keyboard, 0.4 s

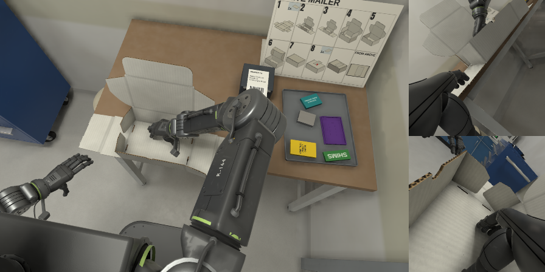R -138 839 368, -2 100 2, -91 -3 41, 81, tips 12 -9 103, 17 86 105, 3 85 104, -11 87 102, -24 85 87. L -414 857 233, 23 94 26, -60 34 -72, 81, tips 13 31 89, 17 -110 90, 3 -110 90, -11 -111 88, -26 -106 69. Base. Camera 1652, 1 91 42, 100 -1 0

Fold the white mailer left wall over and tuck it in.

R> x1 L> a10 f5 w3 q2
